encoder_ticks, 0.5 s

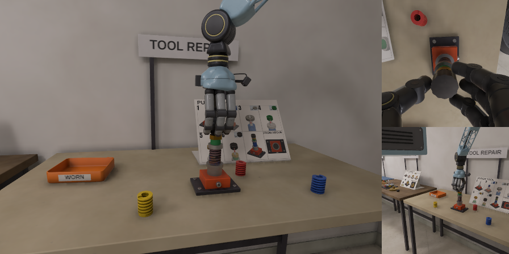R joints -1 74 43 88 -65 47 -120, 690 362 1018, 0 0 -100, -98 -21 0, 45, tips 0 -34 176, 30 18 177, 0 34 179, -30 18 177. Torso joints 849. Camera 90 371 1124, 98 11 -18, 11 -99 1
2032,2887,2542,3048,1307,2578,682,45,0,-34,176,30,18,177,0,34,179,-30,18,177,849

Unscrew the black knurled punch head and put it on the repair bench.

1897,2801,2324,3045,1588,2451,1175,57,0,-40,176,30,36,178,0,39,177,-30,35,178,848
